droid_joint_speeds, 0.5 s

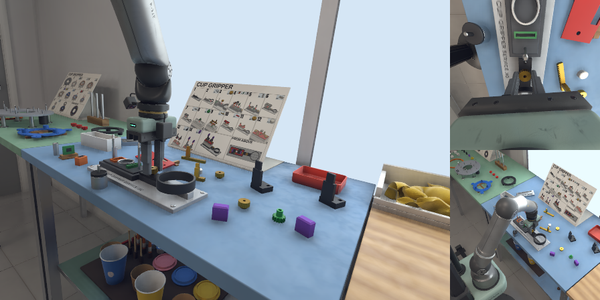R joints 22 25 40 118 -23 44 -64, 464 87 48, 0 0 -100, 99 11 0, 25. Torso joints 475. Base. Camera 116 -367 246, 79 56 -25, 59 -80 8

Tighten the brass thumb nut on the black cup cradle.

[-0.38, -0.10, -0.47, 0.00, 0.30, -0.06, 1.67, 1.00, 0.000, 0.000, 0.000, 0.000]
